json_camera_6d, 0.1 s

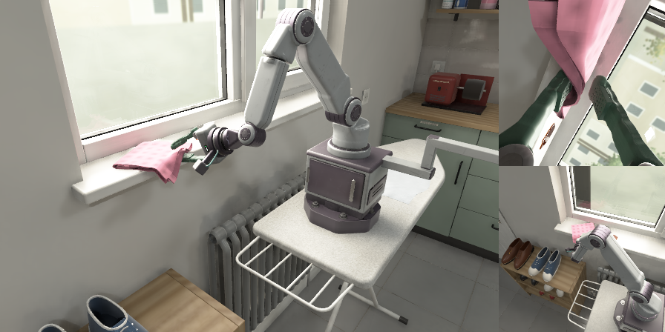R -172 -38 855, -82 13 56, -37 -86 -34, 19. Camera 1490, 0 -90 -43
{"arm": {"position": [-0.172, -0.038, 0.855], "rotation": [-0.439, 0.486, -0.756, -0.370, -0.864, -0.341], "gripper": 0.019}}

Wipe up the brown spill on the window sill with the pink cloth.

{"arm": {"position": [-0.159, -0.042, 0.868], "rotation": [-0.547, 0.480, -0.686, -0.443, -0.861, -0.250], "gripper": 0.000}}
